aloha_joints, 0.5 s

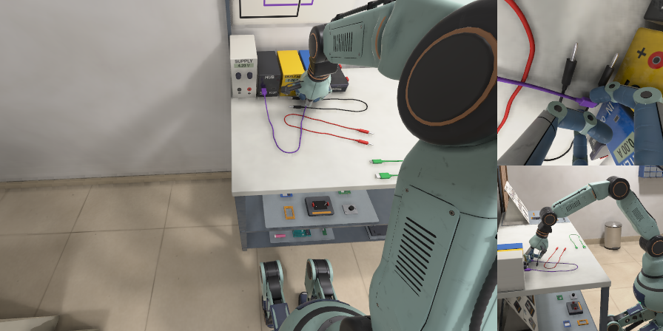R joints 0 18 85 -10 44 26, 611 -34 4, 34 -12 -93, 88 -32 36, 32, tips 0 28 101, 19 11 133, -19 11 133. Torso joints 79. Base. Camera 74 205 451, 55 -4 -84, -7 -100 0
[0.008, 0.320, 1.490, -0.171, 0.763, 0.448, 0.23, 0.000, 0.028, 0.101, 0.019, 0.011, 0.133, -0.019, 0.011, 0.133, 0.079, 0.000, 0.000, 0.000]

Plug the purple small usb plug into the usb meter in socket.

[0.008, 0.321, 1.498, -0.173, 0.753, 0.449, 0.23, 0.000, 0.029, 0.102, 0.019, 0.011, 0.133, -0.019, 0.011, 0.133, 0.079, 0.000, 0.000, 0.000]
